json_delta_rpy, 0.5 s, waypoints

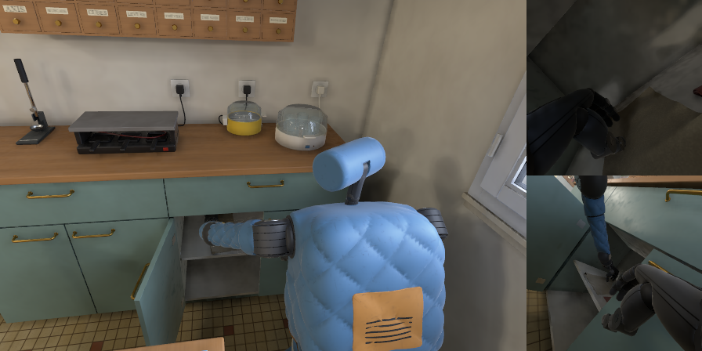R 479 139 493, 35 36 -87, 61 61 50, 36, tips 17 21 124, 26 73 125, 6 73 125, -15 73 121. L 841 420 392, 47 3 -88, -88 -6 -47, 29, tips 17 -24 123, 26 -70 125, 6 -70 125, -15 -70 121. Camera -451 408 1462, 84 -16 -51, -16 -99 5

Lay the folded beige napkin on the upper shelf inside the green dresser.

{"right": {"position": {"x": 0.1, "y": 0.2, "z": -0.1}, "thumb": {"thumb_x": -0.1, "thumb_y": 0.1, "thumb_z": 0.0}, "index": {"index_x": 0.0, "index_y": -0.3, "index_z": 0.8}, "ring": {"ring_x": -0.1, "ring_y": 0.4, "ring_z": 0.7}}, "left": {"position": {"x": -15.1, "y": -9.4, "z": 16.8}, "rotation": {"roll": 0.3, "pitch": -2.2, "yaw": 0.0}, "grip": 0.35, "thumb": {"thumb_x": -0.7, "thumb_y": 3.4, "thumb_z": 0.8}, "index": {"index_x": -0.1, "index_y": 0.0, "index_z": 0.0}, "ring": {"ring_x": -0.4, "ring_y": 0.4, "ring_z": -0.5}}}
